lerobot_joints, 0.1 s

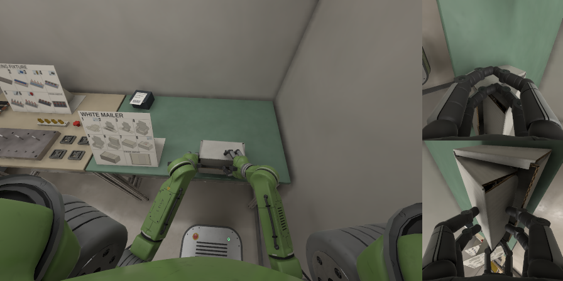R joints -11 -46 43 107 40 -73 -160, 438 -55 978, 60 41 -69, -76 2 -65, 46, tips 19 -31 147, 18 31 147, -18 31 146, -18 -31 147. L joints -20 -39 38 109 15 -89 -134, 439 113 951, 57 -2 -82, 82 -1 57, 0, tips 18 6 146, 18 -4 146, -18 0 144, -18 9 148. Torso joints 810. Base. Head 4 56. Camera 98 5 1645, 56 4 -83, 7 -100 0
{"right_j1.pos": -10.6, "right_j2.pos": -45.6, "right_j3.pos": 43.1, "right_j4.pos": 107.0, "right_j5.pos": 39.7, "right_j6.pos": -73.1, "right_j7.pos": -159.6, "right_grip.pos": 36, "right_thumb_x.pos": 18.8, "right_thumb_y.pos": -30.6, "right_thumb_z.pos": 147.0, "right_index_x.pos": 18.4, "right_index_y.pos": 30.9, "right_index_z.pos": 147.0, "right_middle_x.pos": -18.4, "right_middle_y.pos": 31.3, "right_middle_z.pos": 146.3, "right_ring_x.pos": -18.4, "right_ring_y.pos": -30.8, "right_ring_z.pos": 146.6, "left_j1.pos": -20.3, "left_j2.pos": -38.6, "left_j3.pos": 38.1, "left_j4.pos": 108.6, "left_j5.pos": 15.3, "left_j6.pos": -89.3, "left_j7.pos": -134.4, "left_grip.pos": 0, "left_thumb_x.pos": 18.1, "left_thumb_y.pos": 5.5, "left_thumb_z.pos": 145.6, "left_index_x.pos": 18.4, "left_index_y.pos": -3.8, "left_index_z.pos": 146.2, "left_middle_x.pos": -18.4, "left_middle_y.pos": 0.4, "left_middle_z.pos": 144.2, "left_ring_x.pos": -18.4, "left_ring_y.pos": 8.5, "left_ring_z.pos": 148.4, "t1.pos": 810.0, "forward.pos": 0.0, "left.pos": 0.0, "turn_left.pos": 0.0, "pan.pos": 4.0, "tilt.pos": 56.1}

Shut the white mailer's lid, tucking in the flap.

{"right_j1.pos": -10.7, "right_j2.pos": -42.9, "right_j3.pos": 50.1, "right_j4.pos": 101.7, "right_j5.pos": 44.1, "right_j6.pos": -88.8, "right_j7.pos": -148.4, "right_grip.pos": 24, "right_thumb_x.pos": 19.2, "right_thumb_y.pos": -27.4, "right_thumb_z.pos": 146.6, "right_index_x.pos": 18.4, "right_index_y.pos": 26.1, "right_index_z.pos": 146.6, "right_middle_x.pos": -18.4, "right_middle_y.pos": 31.4, "right_middle_z.pos": 146.3, "right_ring_x.pos": -18.4, "right_ring_y.pos": -30.9, "right_ring_z.pos": 146.5, "left_j1.pos": -20.5, "left_j2.pos": -38.0, "left_j3.pos": 37.5, "left_j4.pos": 107.6, "left_j5.pos": 14.4, "left_j6.pos": -88.6, "left_j7.pos": -134.4, "left_grip.pos": 0, "left_thumb_x.pos": 18.2, "left_thumb_y.pos": -18.5, "left_thumb_z.pos": 130.4, "left_index_x.pos": 18.4, "left_index_y.pos": 31.6, "left_index_z.pos": 119.6, "left_middle_x.pos": -18.4, "left_middle_y.pos": 31.7, "left_middle_z.pos": 121.5, "left_ring_x.pos": -18.4, "left_ring_y.pos": -32.7, "left_ring_z.pos": 119.4, "t1.pos": 809.5, "forward.pos": -0.1, "left.pos": -0.1, "turn_left.pos": 0.0, "pan.pos": 3.9, "tilt.pos": 56.1}
